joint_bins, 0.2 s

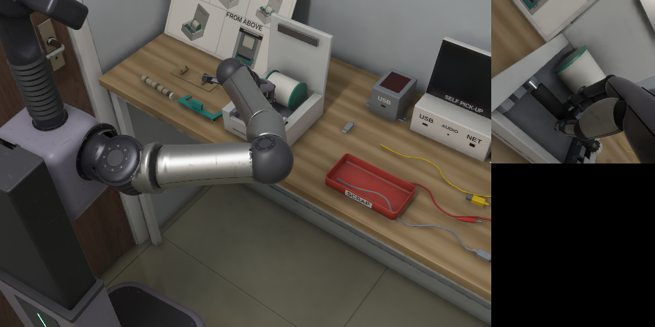R joints 118 70 63 124 -118 -69 68, 482 -215 91, 0 -3 -100, 99 -16 0, 14, tips 12 27 106, 19 53 107, 3 54 107, -8 34 55. Torso joints 725. Base. Camera -464 -795 1095, 56 38 -74, 51 -86 -5

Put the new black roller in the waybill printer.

126 127 126 128 124 128 132 0 128 128 128 128 128 128 128 128 128 128 128 128 128 128 128 128
